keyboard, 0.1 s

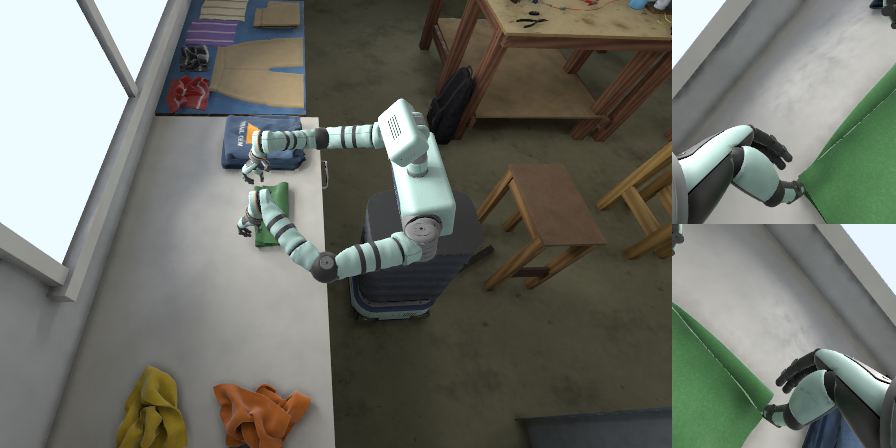R -247 1054 851, 26 97 3, -96 26 -7, 26, tips 13 20 105, 18 59 105, 3 59 105. L -228 1057 619, 26 97 2, 96 -26 8, 26, tips 13 -20 104, 18 -59 105, 3 -59 105. Base. Camera 1932, 5 85 53, 100 -6 0

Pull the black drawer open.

R> r8 w3 j3 L> r8 s4 j3 x1
